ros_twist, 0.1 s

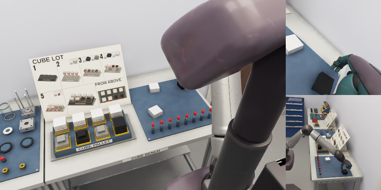R 681 -164 867, 0 0 -100, 99 14 0, 64, tips 15 8 124, 24 86 126, 7 86 125, -10 40 66, -22 39 60. Base. Camera -199 336 1602, 72 -22 -65, -31 -95 -2

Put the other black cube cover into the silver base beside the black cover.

twist: {linear: {x: -0.004, y: 0.006, z: -0.106}, angular: {x: -0.08, y: 0.00, z: 0.01}}
gripper: {position: 0.064}
thumb: {thumb_x: 0.000, thumb_y: 0.000, thumb_z: 0.000}
index: {index_x: 0.000, index_y: 0.000, index_z: 0.000}
middle: {middle_x: 0.000, middle_y: 0.000, middle_z: 0.000}
ring: {ring_x: 0.000, ring_y: 0.000, ring_z: 0.000}
little: {little_x: 0.000, little_y: 0.000, little_z: 0.000}
cmd_vel: {linear: {x: 0.000, y: 0.000}, angular: {z: 0.00}}
